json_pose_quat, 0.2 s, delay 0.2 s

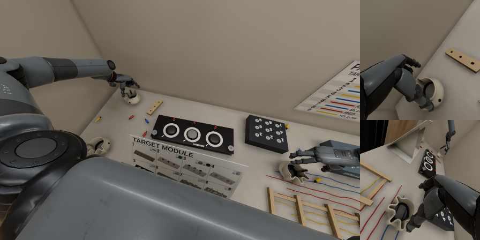R 392 -469 133, 0 0 -100, 8 100 0, 96, tips 17 -13 122, 29 102 125, 6 107 125, -13 40 67. L 586 505 110, 0 0 -100, -93 36 0, 71, tips 17 12 122, 29 -106 124, 6 -44 74, -13 -40 67. Base. Head 17 57. Camera 117 20 668, 52 16 -84, 29 -96 0
{"right": {"position": [0.392, -0.469, 0.133], "rotation": [0.000, -0.042, -0.999, -0.002], "gripper": 0.096, "thumb": [0.017, -0.013, 0.122], "index": [0.029, 0.102, 0.125], "middle": [0.006, 0.107, 0.125], "ring": [-0.013, 0.040, 0.067]}, "left": {"position": [0.586, 0.505, 0.110], "rotation": [0.001, 0.564, -0.826, 0.001], "gripper": 0.071, "thumb": [0.017, 0.012, 0.122], "index": [0.029, -0.106, 0.124], "middle": [0.006, -0.044, 0.074], "ring": [-0.013, -0.040, 0.067]}, "base": [0.000, 0.000, 0.000], "head": [0.299, 1.000]}

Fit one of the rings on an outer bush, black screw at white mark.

{"right": {"position": [0.391, -0.469, 0.133], "index": [0.030, 0.106, 0.123], "ring": [-0.013, 0.040, 0.066]}, "left": {"position": [0.589, 0.528, 0.086], "rotation": [-0.001, 0.589, -0.808, -0.003], "gripper": 0.070, "thumb": [0.017, 0.013, 0.122], "middle": [0.006, -0.044, 0.075], "ring": [-0.013, -0.040, 0.066]}}
